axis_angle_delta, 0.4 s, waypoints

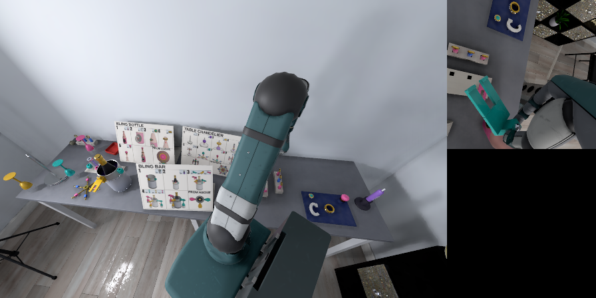R 143 -434 391, 58 21 -79, -82 17 -55, 5, tips 18 32 124, 17 59 125, 7 45 62. Base. Head -52 49. Camera -9 111 993, 41 -52 -75, -78 -62 0

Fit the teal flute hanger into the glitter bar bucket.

position: 0.0 0.1 0.0; rotation: -0.50 -0.15 0.85 0.3; gripper: 0.0; thumb: 0.2 1.8 -0.6; index: 0.2 -1.8 -0.7; middle: 0.0 -0.1 0.1
base: -6.2 -0.6 10.8
